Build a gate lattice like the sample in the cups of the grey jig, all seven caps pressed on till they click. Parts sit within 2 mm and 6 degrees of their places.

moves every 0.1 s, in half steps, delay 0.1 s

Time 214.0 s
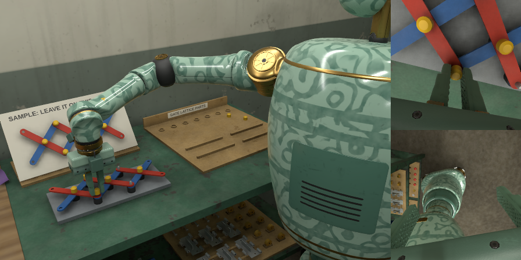C525 R675581474500600500582500443110e715539415 L428649460500600500584500555016e474580514

L500510500
L500510500
L501512501
hold
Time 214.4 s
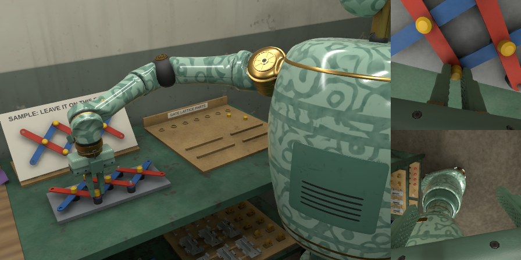C525 R676581474500600500582500443110e715539415 L428650460500600500584500555016e474580514

L503514500
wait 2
L501510501
L501506501
L503502500
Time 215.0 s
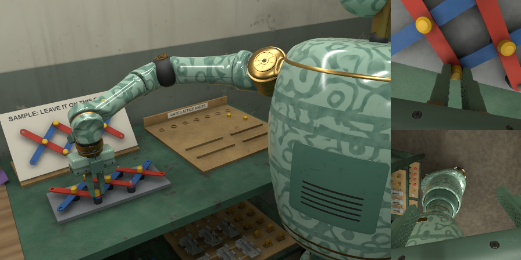C525 R676581474500600500582500443110e715539415 L428650460500600500583500555016e474580514

L503498500
L503496500
L503494500
hold
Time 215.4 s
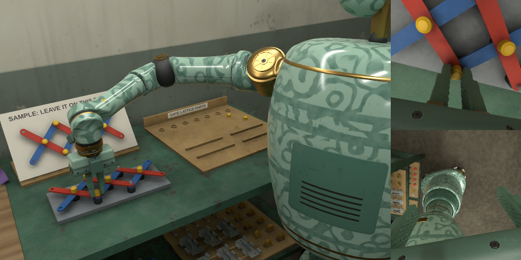C525 R675581474500600500582500443110e715539415 L428650460500600500583500555016e474580514

hold
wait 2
L501500501
hold
hold
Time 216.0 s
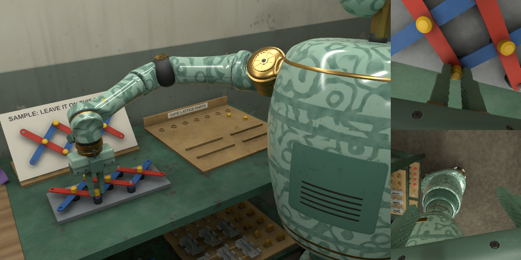C525 R675581474500600500582500443110e715539415 L428650460500600500583500555016e474580514

hold
L503498500501500499515
L503498500501500499511
hold
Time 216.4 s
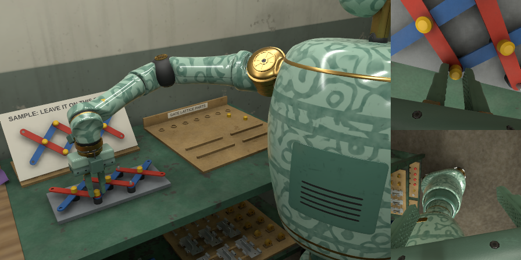C525 R675581474500600500582500443110e715539415 L428650460501600500583499555031e474580514

hold
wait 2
L500488500
L501476501
L508462512
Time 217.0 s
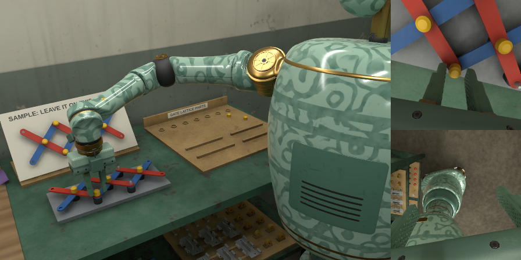C525 R675581474500600500582500443110e715539415 L428649460501600500583499555027e474580514

L518456527
L534466550
L551480570
L560490583
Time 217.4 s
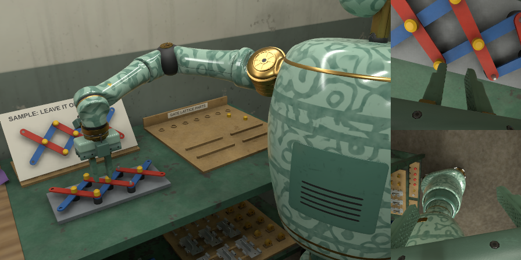C525 R675581474500600500582500443110e715539415 L433641468500600500583500555027e477573521

L564496588
L563500589
L562500588
L560500586
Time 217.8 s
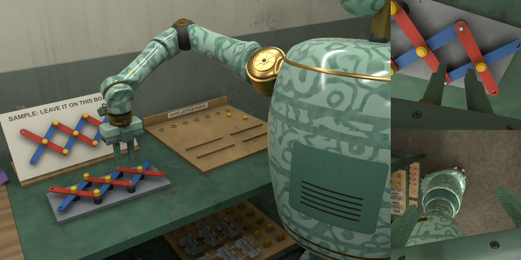C525 R675581474500600500582500443110e715539415 L446641486500600500583500555027e489558534

L560500589e571448537
L562500588
L563500586
L562498585
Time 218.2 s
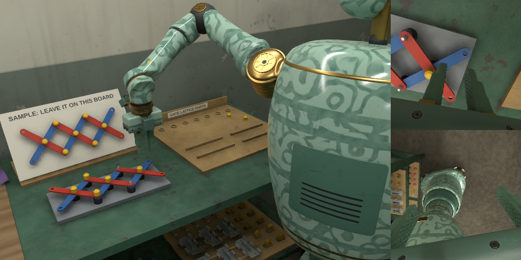C525 R675581474500600500582500443110e715539415 L459641504500600500583500555027e504548542

L560500586
L560500583
L560500583
L560500586
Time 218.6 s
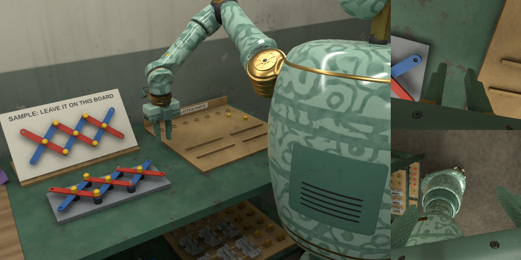C525 R675581474500600500582500443110e715539415 L471641522500600500583500555027e520542548

L560500586
L562500588
L560498586e568490504
L560498586
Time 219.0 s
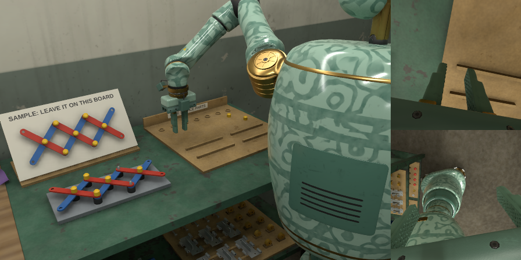C525 R675581474500600500582500443110e715539415 L484641541500600500583500555027e537539551

L560498583
L562500585
L562500588
L562500588
